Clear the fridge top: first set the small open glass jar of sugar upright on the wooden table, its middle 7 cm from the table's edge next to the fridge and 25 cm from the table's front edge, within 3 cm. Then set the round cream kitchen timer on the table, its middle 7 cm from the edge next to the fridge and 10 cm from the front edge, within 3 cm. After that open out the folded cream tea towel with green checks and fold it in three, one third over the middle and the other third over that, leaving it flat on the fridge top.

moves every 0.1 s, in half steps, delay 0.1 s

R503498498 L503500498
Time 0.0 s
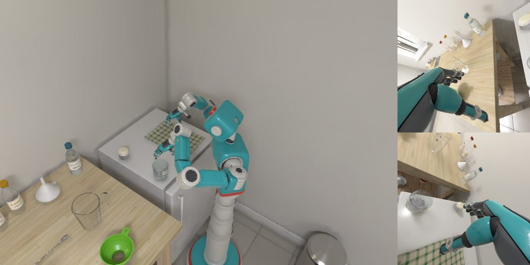C541 R482753552500600500402500481063t510492581i514569582m503570583r492570580l481569568e527750589 L475747490500600500598500520064t510508581i514430582m503430583r492430580l481431568e504736447

Lt500501500i500498500
Lt500505498i500493497m500496498r500498499
L503498498t500511494i500488493m500490494r500493496l500496498
Lt499514491i500482488m500487492r500487492l499492494
Lt500512490i500489491m500488492r500486491l498488489
Li500492493m500491493r500491494l499490491
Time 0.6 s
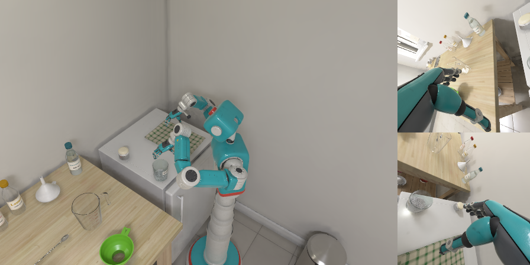C541 R482753552500600500402500481063t510492581i514569582m503570583r492570580l481569568e527750589 L475747490500600500598500520064t510520575i514417575m503419576r492420575l481426564e504736447

Li500496496r500494495l499492491
Li500498498m500497498
hold
Rt500499500i500502500 Li500501500
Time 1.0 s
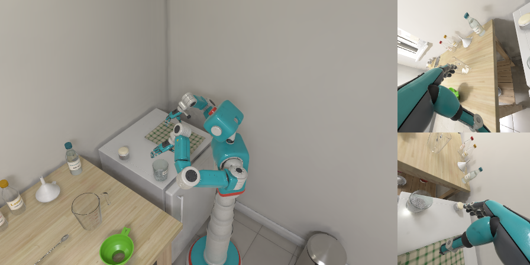C541 R482753552500600500402500481063t510492581i514569582m503570583r492570580l481569568e527750589 L475747490500600500598500520064t510524570i514412570m503412571r492412569l480417554e504736447

Rt500495498i500507497m500504498r500502499
Rt500489494i500513493m500510495r500507496l500504498
Rt500486491i500515490m500514492r500512493l499508494
Rt498488491i500511492m500513491r500513492l498513489
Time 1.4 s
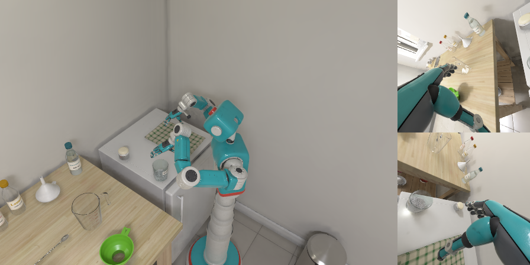C541 R482753552500600500402500481063t510482576i514579577m503579578r492577577l481572566e527750589 L475747490500600500598500520064t510524569i514413570m503412571r492412568l480417554e504736447

Ri500508493m500509493l499510490
Ri500505495r500507494
Ri500503496m500502498
Ri500502497l499502497
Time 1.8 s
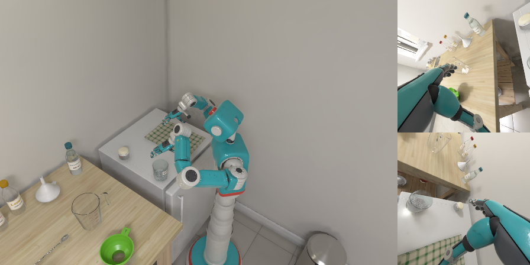C541 R482753552500600500402500481063t508476571i514585573m502588571r492587569l481580558e527750589 L475747490500600500598500520064t510524569i514413570m503412571r492412568l480417554e504736447

Rt501500499i500502497
Ri500502497
Rt502500499i500502497l499502497
Ri500502497
Ri500502497
R497500499498504501500i500502497l499502497 L504504500504500502500
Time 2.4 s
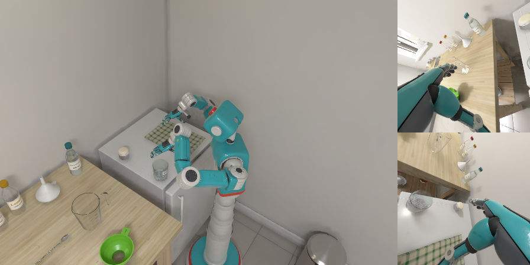C541 R482753552500600500402500481063t510476569i513586573m502588571r492588568l480581557e527750589 L475747490500600500598500520064t510524569i514413570m503412571r492412568l480417554e504736447

R491502501494508502500t500500501i501501498m500499501r500499501l500502498 L506510501509498504500e502504489
R478504502486514504500i501501498 L505522504520498506500e505510478
R465504505481518507500t500501501i501501498m500499501r500499501l500501499 L504532507527496509500e505522471
R458504505478522507500i500501498 L505538508532496510500e507526467
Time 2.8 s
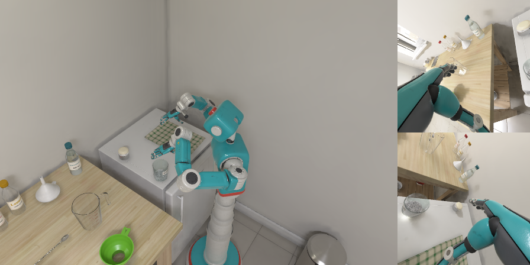C541 R476754553497600491401496490063t510476570i514585573m502587572r492587569l480583555e527751589 L475752491496599513598501522064t510524569i514413570m503412571r492412568l480417554e505738443

R456506504477526508500t500501501i500501498m500499501r500499501l500499501 L506540510536496513500e511526465
R456506504477526508500i500501498 L505542511536494513500
R456506504477526508500i500501498m500498501r500498501 L505544511536494513500
R454506506475526509500i500501498r500499501 L506546513536496513500
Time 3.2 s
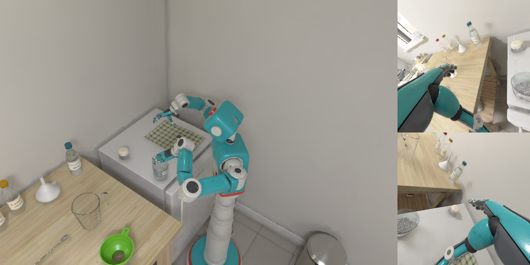C541 R466756554489596475401491510063t510477571i514584574m502586573r492586570l480582556e526750588 L475760495486592537597504526064t510524569i514413570m503412571r492412568l480417554e507746436

R453508504475526509500t500501501i500500498r500499501l500499501 L506546513536496513500
R456506504475526509500i500501498 L505544511538496511500
R457506506477528508500t500501501i500499499m500499501r500499501l501499501 L504544510537494510500
R457506506477528508500r500499501 L505546508535494511500
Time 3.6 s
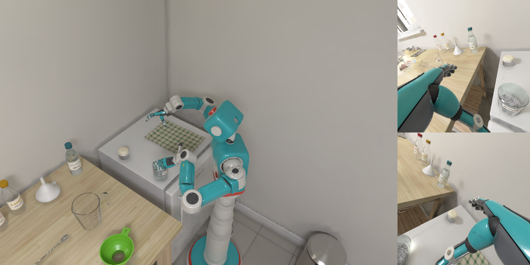C541 R455757555478590462405489531063t510478572i514584573m502585573r492585571l480581557e525746588 L475770498478577560595504530064t510524569i514413570m503412571r492412568l480417554e510759432

R457508503475526509500t500501501i500499501m500499501r500498501l501499501 L505546508536494513500
R456508502475526509500t500504502i500497502 L505544511536496513500
R454508503477526508500t500501500i500499501m500499501r500499501 L506544513536496513500
R454508503477526508500t500504502i500497501m500498500l500500501 L507544515536494513500
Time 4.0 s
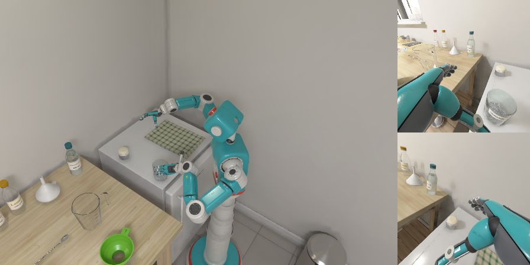C541 R446759556466581453413491548063t510480574i514582574m503584574r492583572l481580558e523741587 L475778501471559575594503534064t510524569i514413570m503412571r492412568l480417554e515770431

R456508502475526509500t500499499i500499500m500498501r500499501 L507544515536494513500e540558508
R457506503477526508500t500501501i500498501l500499501 L507544515536494513500
R460504504478524507500t500511506i500493504m500496502 L505544516536494513500
R471504502483520506500t501525510i500485506m500492503 L504542514535496514500
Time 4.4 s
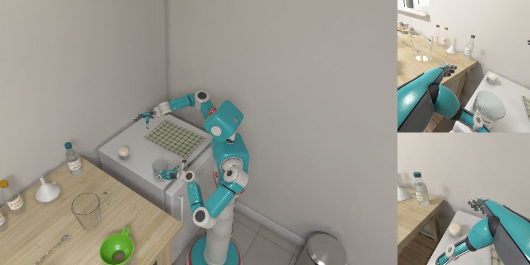C541 R434761557451569447425497566063t510483576i514579576m503581575r492582573l481579559e516734582 L476788505463531587592501539064t510524569i514413570m503412571r492412568l480417554e527786434

R481502500487514506500t500496498i500503499m500501500 L505540511532496513500
R493500500t500489495 L505532508527496509500
R499500498498502501500 L503524505518498505500e538534530
Rt500495497 L501512502509498504500e523520521
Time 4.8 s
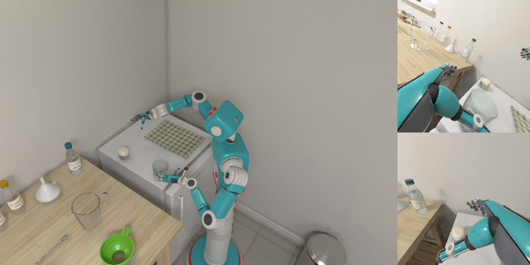C541 R431761557446565446429500570063t510483576i514580576m503581576r492582573l481579559e514734581 L476794507459513590591499541064t510524569i514413570m503412571r492412568l480417554e535794438

R503498498
R504498500500500500500
hold
L503498498
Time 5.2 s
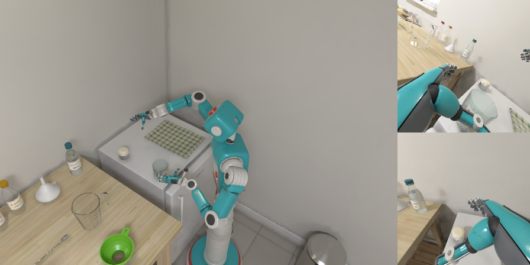C541 R431761557446565446429500570063t510481575i514582575m503582576r492582573l481579559e514734581 L476795507459510590591499542064t510524569i514413570m503412571r492412568l480417554e538796441

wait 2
R507496496 L505498497
hold
R506496498 L505498497
hold
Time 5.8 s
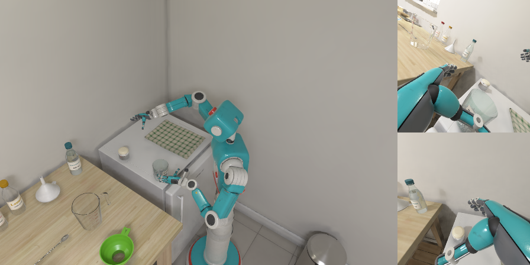C541 R431761557446565446429500570063t510481575i514582575m503582576r492582573l481579559e514734581 L477795507459510590591499542064t510524569i514413570m503412571r492412568l480417554e539796440

hold
hold
R503502498 L502504499e513516513
R502516499e495514496 L503518501e535542532
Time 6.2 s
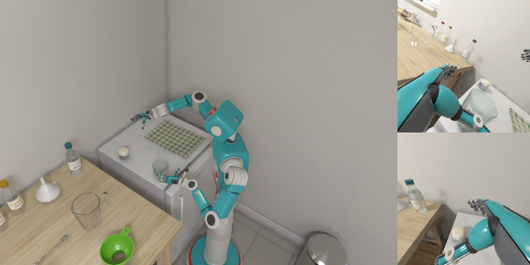C541 R431761557446565446429500570063t510481575i514582575m503582576r492582573l481579559e514734581 L477795507459510590591499542064t510524569i514413570m503412571r492412568l480417554e540797441

R502534499e494528494 L504534500e546562547
R503546498e493540497 L503548498e545566549
R503552498e493544497 L501552497e536560546
R503546498e494542499 L501546497e522552536
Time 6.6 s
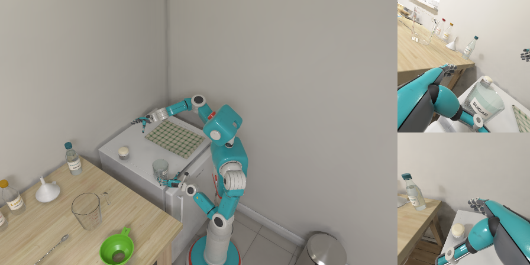C541 R431771558446565446429500570063t510481575i514582575m503582576r492582573l481579559e513742581 L477805507459510590591499542064t510524569i514413570m503412571r492412568l480417554e549810451

R503538498e496540498 L503540498e514548526
R505536497e497540499 L503536498e513548527
R505528497e499538498 L503528498e511548529
R504512500e499522498 L503514501e507530526
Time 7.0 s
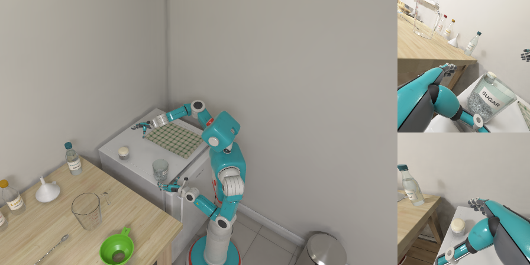C541 R431779557446565446429500571063t510481575i514582575m503582576r492582573l481579559e513750581 L477813507459510590591499542064t510524569i514413570m503412571r492412568l480417554e553821456

L503502501e503510517
Le500498507
hold
hold
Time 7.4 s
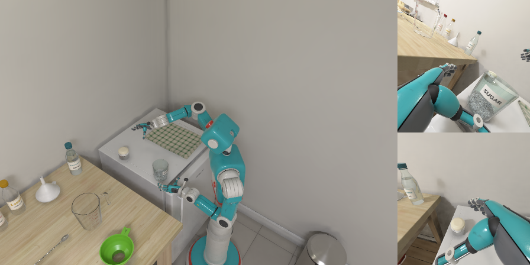C541 R431779557446565446429500570063t510481575i514582575m503582576r492582573l481579559e514751581 L477813507459510590591499542064t510524569i514413570m503412571r492412568l480417554e554822459

hold
hold
Le483498477
Le473496460
Le468494456
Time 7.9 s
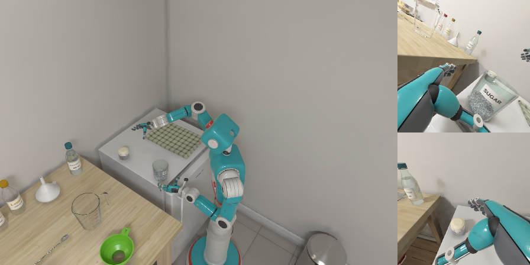C541 R431779558446565446429500570063t510481575i514582575m503582576r492582573l481579559e514751581 L477813507459510590591499542064t510524569i514413570m503412571r492412568l480417554e552821454

Le467490459
R503498498 Le464486459
Le459482457
Le454478458
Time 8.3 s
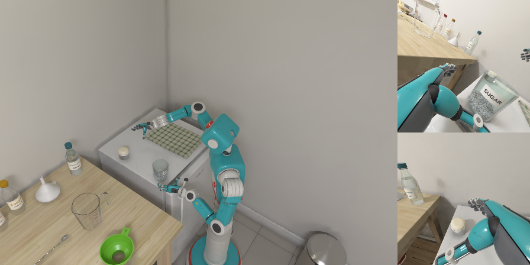C541 R431779557446565446429500570063t510481575i514582575m503582576r492582573l481579559e514751581 L477813507459510590591499542064t510524569i514413570m503412571r492412568l480417554e545819446

Le451474460
Le448468462
L500500500e450468473
L494500506
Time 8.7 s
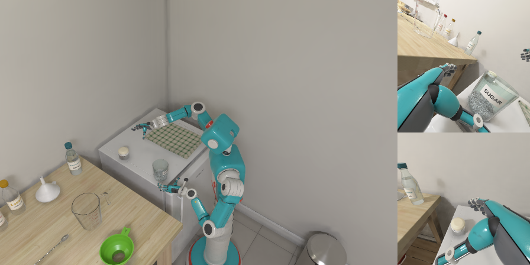C541 R431779557446565446429500570063t510481575i514582575m503582576r492582573l481579559e514751581 L477813507459510590591499542064t510524569i514413570m503412571r492412568l480417554e535813438

L489502516
L481506531
L475508542
L471506547
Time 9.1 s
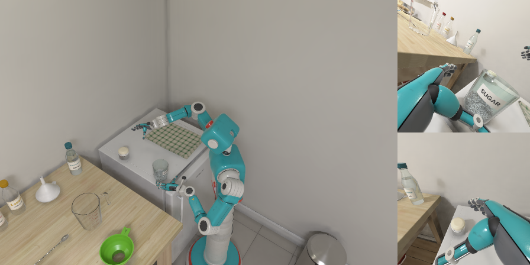C541 R431779557446565446429500570063t510481575i514582575m503582576r492582573l481579559e514751581 L472815514459510590591499542064t510524569i514413570m503412571r492412568l480417554e530813445

L472504546
L479504542
L485502536
L486502530
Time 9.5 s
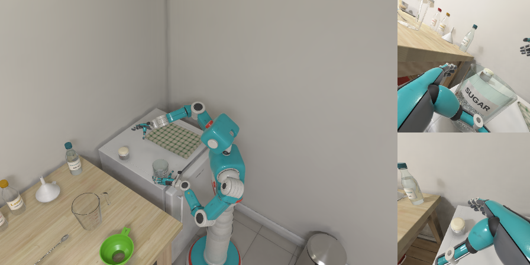C541 R431779557446565446429500570063t510481575i514582575m503582576r492582573l481579559e514751581 L467816523459510590591499542064t510524569i514413570m503412571r492412568l480417554e527814455

L485500528e481492533
L488500529e481490533
L491502527e486492530
L493500519t501500500e488492522
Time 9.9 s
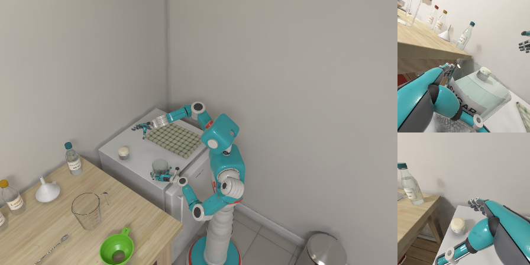C541 R431779557446565446429500570063t510481575i514582575m503582576r492582573l481579559e514751581 L464816529459510590591499542064t510525569i514413570m503412571r492412568l480417554e524813461

L496500509e489492512
L499500503
hold
hold
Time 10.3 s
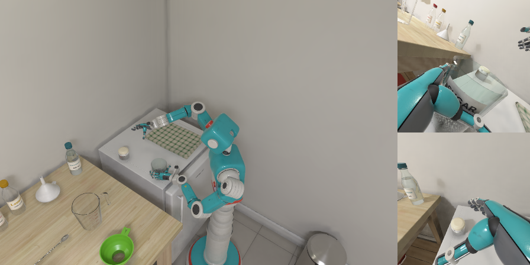C541 R431779557446565446429500570063t510481575i514582575m503582576r492582573l481579559e514751581 L463816531459510590591499542064t511525569i514413570m503412571r492412568l480417554e523812463

Lt499500501i500508506m500509506r500508506l502507508
Li500512509m500513509r500512509l502510510
Li500511508r500511508l501504505
Lt500494504i500498498m500498497r500501501
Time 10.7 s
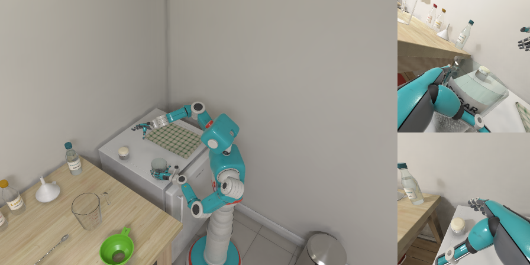C541 R431779557446565446429500570063t510481575i514582575m503582576r492582573l481579559e514751581 L463816531459510590591499542064t510525570i514421577m503423579r492422576l481425563e523812463

Lt500492505i500495495m500494495
Lt500490507i500500499m500499499r500502501l500503502
Lt500492505i500505503
Lr500503501
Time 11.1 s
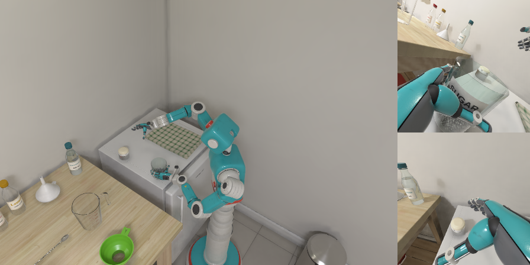C541 R431779557446565446429500570063t510481575i514582575m503582576r492582573l481579559e514751581 L463816531459510590591499542064t511517576i514420575m503420576r492421576l481426563e523812463

Li500503502r500503501
Lt499497502i500503502m500502501l500501501
Lt498497502i500504502m500503501
Lt499495502i500505502m500504501l500502502
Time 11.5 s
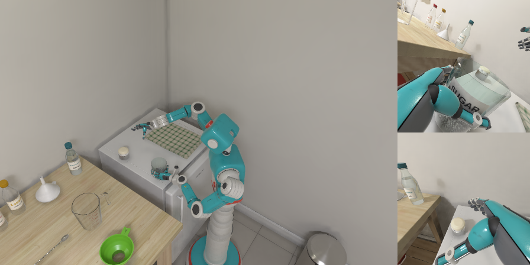C541 R431779557446565446429500570063t510481575i514582575m503582576r492582573l481579559e514751581 L463816531459510590591499542064t510514578i514422577m503422577r492423576l481427564e523812463

Lt500493503i499506503m500504502r500502501l500502502
Lt501492503m500504502r500503501
Lt501491503i499506503m500505502l500502501
Lt501488503i500508503m500506502r500503501l500502501
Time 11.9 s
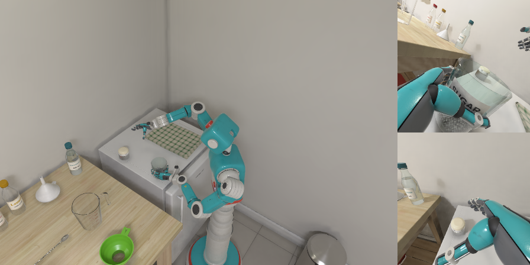C541 R431779557446565446429500570063t510481575i514582575m503582576r492582573l481579559e514751581 L463816531459510590591499542064t510513579i514423578m503423579r492424577l481430566e523812463

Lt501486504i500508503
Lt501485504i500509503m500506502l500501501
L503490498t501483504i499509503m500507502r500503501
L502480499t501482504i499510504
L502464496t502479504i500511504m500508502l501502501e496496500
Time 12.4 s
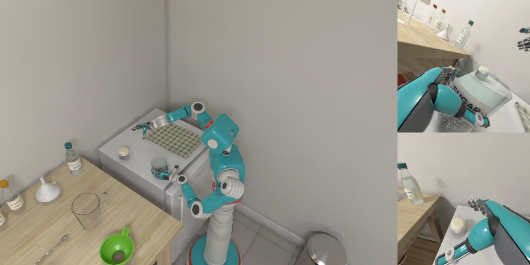C541 R431779557446565446429500570063t510481575i514582575m503582576r492582573l481579559e514751581 L463815531459510590591499542064t509512579i513425578m502424580r491425577l481430567e522811462

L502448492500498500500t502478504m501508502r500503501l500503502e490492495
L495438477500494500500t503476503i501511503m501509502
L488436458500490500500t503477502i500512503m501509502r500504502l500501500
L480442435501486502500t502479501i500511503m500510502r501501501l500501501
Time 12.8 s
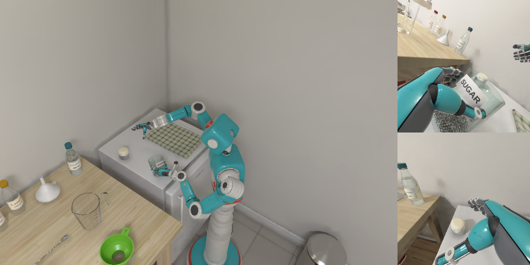C541 R431779557446565446429500570063t510481575i514582575m503582576r492582573l481579559e514751581 L461803526455511589589499545049t511492582i514435582m503432582r491428578l481433568e519809459

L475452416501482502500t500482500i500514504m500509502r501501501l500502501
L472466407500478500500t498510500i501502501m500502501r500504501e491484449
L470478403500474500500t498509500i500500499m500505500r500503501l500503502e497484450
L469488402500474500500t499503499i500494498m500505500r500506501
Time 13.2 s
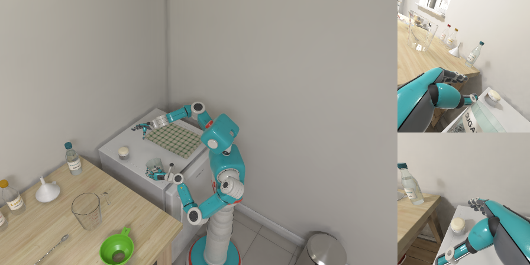C541 R431779557446565446429500570063t510481575i514582575m503582576r492582573l481579559e514751581 L454796508442510581581499558040t510490583i514442585m503439583r492432580l481435570e518806448

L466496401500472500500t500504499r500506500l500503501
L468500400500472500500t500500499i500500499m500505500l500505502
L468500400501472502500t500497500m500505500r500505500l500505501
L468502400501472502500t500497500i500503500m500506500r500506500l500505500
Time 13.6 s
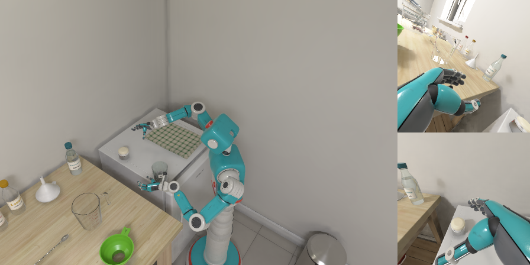C541 R431779557446565446429500570063t510481575i514582575m503582576r492582573l481579559e514751581 L446795486427510568568499573037t510490582i514440583m503446583r492438580l482442572e521805440

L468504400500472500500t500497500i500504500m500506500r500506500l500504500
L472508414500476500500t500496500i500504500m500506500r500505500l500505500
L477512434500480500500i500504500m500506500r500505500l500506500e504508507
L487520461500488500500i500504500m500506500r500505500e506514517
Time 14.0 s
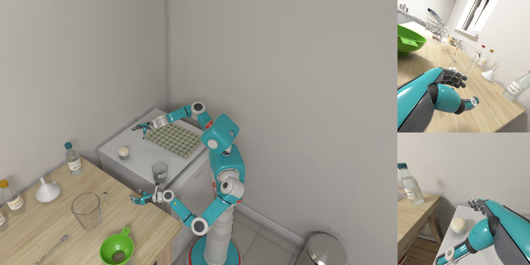C541 R431779557446565446429500570063t510481575i514582575m503582576r492582573l481579559e514751581 L439797468417510554554499584027t510485582i514444583m503453583r492445580l482448572e523805438

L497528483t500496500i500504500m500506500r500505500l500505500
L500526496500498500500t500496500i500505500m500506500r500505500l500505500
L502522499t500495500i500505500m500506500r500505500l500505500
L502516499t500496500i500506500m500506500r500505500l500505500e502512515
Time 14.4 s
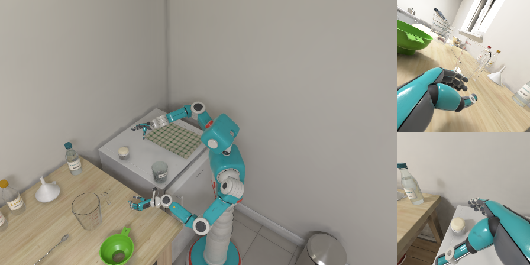C541 R431779557446565446429500570063t510481575i514582575m503582576r492582573l481579559e514751581 L438803466415510552552499585016t510481582i514450583m503461583r492451580l482454572e524808440

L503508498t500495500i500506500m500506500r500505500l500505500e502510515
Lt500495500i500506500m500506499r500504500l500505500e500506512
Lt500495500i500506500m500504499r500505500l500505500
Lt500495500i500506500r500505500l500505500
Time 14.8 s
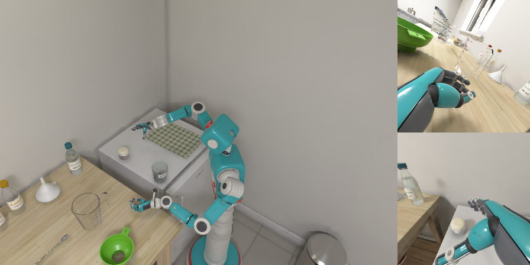C541 R431779557446565446429500570063t510481575i514582575m503582576r492582573l481579559e514751581 L438804466415510552552499585003t510475582i514457583m503468583r492457580l482460572e525810442

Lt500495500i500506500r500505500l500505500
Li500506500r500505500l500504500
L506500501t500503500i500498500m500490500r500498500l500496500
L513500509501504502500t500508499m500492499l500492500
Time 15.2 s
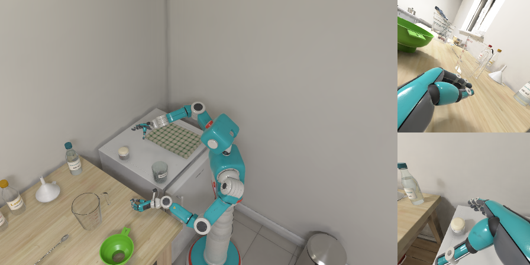C541 R431779557446565446429500570063t510481575i514582575m503582576r492582573l481579559e514751581 L438804466415511552552499585000t510472583i514463583m503466583r492462580l482464572e525810442

L524498520501512502500i500495499m500492500l499493500
L540496536502518503500t500517499i500486499m500485500r500490500l500488500
L553498550502524503500t500507500i500494500m500494501r500494500l500493500
L560498557505528504500t500515500i500485500m500485500r500486500l500486500e526508488
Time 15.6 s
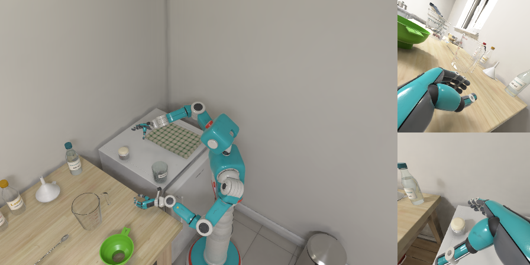C541 R431779557446565446429500570063t510481575i514582575m503582576r492582573l481579559e514751581 L446804474422508562562499578025t510486582i514452583m503451583r492453580l482452572e530812441

L561500559505530504500t500506500i500495500m500495500r500493500l500493500e524506489
L559502560505528504500t500516500i500485500m500484500r500485500l500486497e521508496
L556504559502526503500t500505500i500496500m500496500r500495500l500497499
L549510559502524503500t500514499i500487499m500486500r500486500l500489495
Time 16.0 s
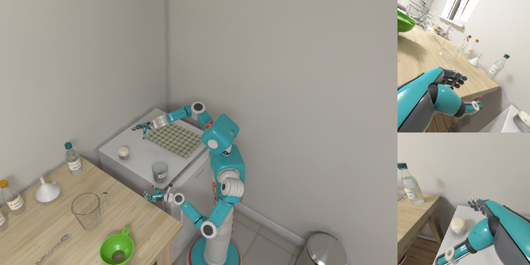C541 R431779557446565446429500570063t510481575i514582575m503582576r492582573l481579559e514751581 L458805487436505576576499564050t510499583i514439583m502439583r492439581l481439571e535814440

L542516559504522502500t500516495i500479491m500481493r500479493l500484490
L538522556504520502500t499522490i500475487m500475488r500477490l498479484
L536524553502520503500t499517489i500484489
L535526551502518503500t499511491i500490491m500490493r500492494
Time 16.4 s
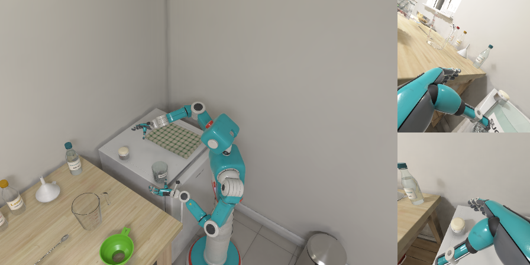C541 R431779557446565446429500570063t510481575i514582575m503582576r492582573l481579559e514751581 L466809500448502585585499552064t509520574i514417575m502416574r492417572l480420558e539817445

L532524546503516501500t500505495r500495496
L526516533503512501500t501502498l500498497
L517510520501508502500
L510504508
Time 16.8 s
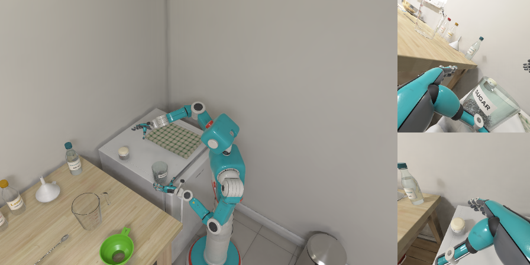C541 R431779557446565446429500570063t510481575i514582575m503582576r492582573l481579559e514751581 L472813507456500590590499544064t510525570i513413572m502412571r492412569l480418555e543819449

hold
hold
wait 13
Li500500499
Li500500499
